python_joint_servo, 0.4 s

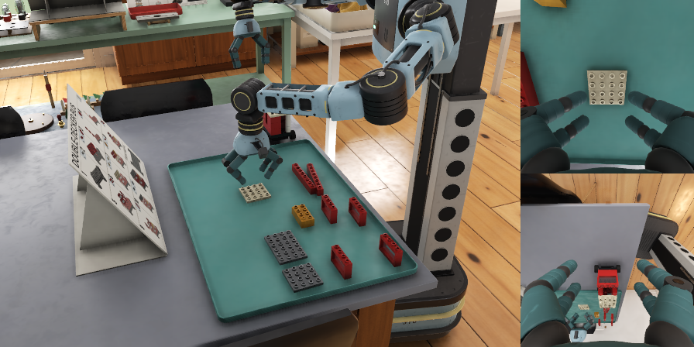R joints 59 57 -52 98 -86 95 23, 471 -240 919, -8 33 -94, -97 -22 1, 80, tips 19 -48 131, 19 48 131, -19 48 131, -19 -48 131. L joints 66 53 -76 88 -104 83 49, 511 294 808, 0 0 -100, 97 26 0, 48, tips 19 32 116, 19 -32 116, -19 -32 116, -19 32 116. Torso joints 652. Base. Camera 574 1417 1510, -6 -85 -52, -100 9 -3
right.servo_j([1.026, 1.003, -0.913, 1.708, -1.502, 1.656, 0.407])
right.gripper.move(0.080)
right.move_thumb(0.019, -0.048, 0.131)
right.move_index(0.019, 0.048, 0.131)
right.move_middle(-0.019, 0.048, 0.131)
right.move_ring(-0.019, -0.048, 0.131)
left.servo_j([1.152, 0.930, -1.334, 1.533, -1.814, 1.453, 0.852])
left.gripper.move(0.048)
left.move_thumb(0.019, 0.032, 0.116)
left.move_index(0.019, -0.032, 0.116)
left.move_middle(-0.019, -0.032, 0.116)
left.move_ring(-0.019, 0.032, 0.116)
torso.move(0.652)
base.move(0.000, 0.000, 0.000)

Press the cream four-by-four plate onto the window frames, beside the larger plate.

right.move_thumb(0.019, -0.049, 0.131)
right.move_ring(-0.019, -0.047, 0.131)
left.servo_j([1.104, 0.910, -1.353, 1.491, -1.842, 1.388, 0.841])
left.gripper.move(0.047)
left.move_index(0.019, -0.031, 0.115)
left.move_middle(-0.019, -0.031, 0.115)
